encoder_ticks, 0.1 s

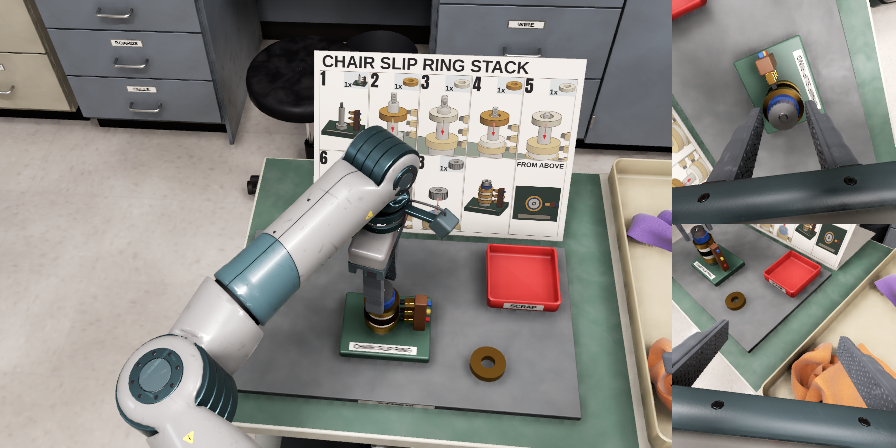R joints 59 23 -43 113 -115 82 25, 637 28 191, 34 66 -67, 75 -62 -23, 128. L joints 81 56 -70 86 -96 103 -63, 644 446 125, 0 0 -100, -100 3 0, 50. Torso joints 688. Camera 72 284 1013, 58 23 -78, 31 -95 -5
2723,2309,1561,3334,740,2979,2331,128,2974,2682,1257,3030,955,3217,1336,50,688

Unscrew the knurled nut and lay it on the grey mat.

2723,2309,1561,3334,739,2979,2331,128,2974,2682,1255,3028,956,3215,1230,50,688
